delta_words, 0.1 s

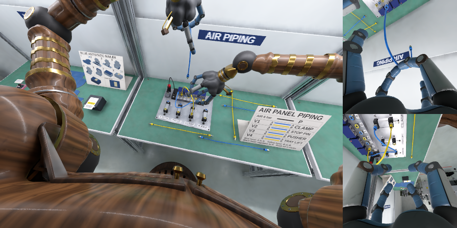R 139 530 446, -52 84 14, -79 -41 -46, 70, tips 0 -44 179, 45 0 179, 0 45 178, -45 0 179. L 87 269 634, 37 77 52, -92 40 7, 0, tips 0 7 164, 115 0 177, 0 -10 163, -116 0 177. Base. Camera 876, 0 86 50, 100 0 0

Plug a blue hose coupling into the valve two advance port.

R right 12 down 1 away 17 tipaway 0 open 1t500500500i500500500m500500500r500500500 L right 4 down 1 away 12t500482482i500500500m500527474r500500500 B500500500
